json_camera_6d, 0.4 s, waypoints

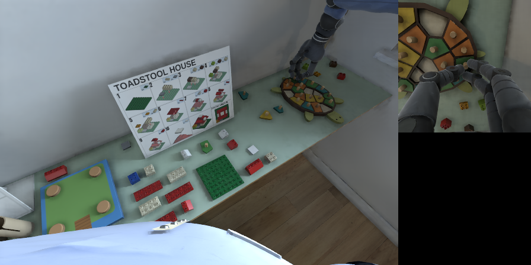R 501 -292 888, -3 54 84, -37 -78 50, 0, tips 0 -12 177, 15 14 179, -15 5 176. Base. Camera 613, -1 -58 -82
{"arm": {"position": [0.501, -0.292, 0.888], "rotation": [-0.928, 0.299, -0.222, -0.372, -0.785, 0.496], "gripper": 0.000, "thumb": [0.000, -0.012, 0.177], "index": [0.015, 0.014, 0.179], "middle": [-0.015, 0.005, 0.176]}, "base": [0.000, 0.000, 0.000]}

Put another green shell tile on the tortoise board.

{"arm": {"position": [0.501, -0.291, 0.890], "rotation": [-0.928, 0.299, -0.223, -0.372, -0.785, 0.495], "gripper": 0.000, "thumb": [0.000, -0.005, 0.174], "index": [0.015, 0.006, 0.176], "middle": [-0.015, 0.006, 0.176]}, "base": [0.000, 0.000, 0.000]}
